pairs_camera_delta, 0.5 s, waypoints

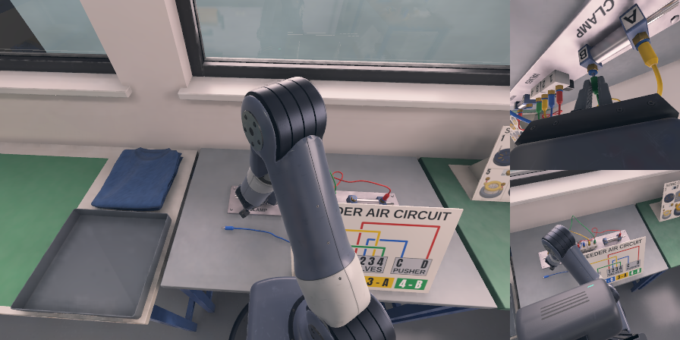R 56 78 825, 30 5 95, -89 -35 30, 14. Base. Camera 781, 0 -63 -78

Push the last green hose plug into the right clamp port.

position x=+1 y=+10 z=+13 rotation rx=-0.5 ry=-0.3 rz=+0.3 grip=-13 | base forward=+0 left=+0 turn_left=+0.0
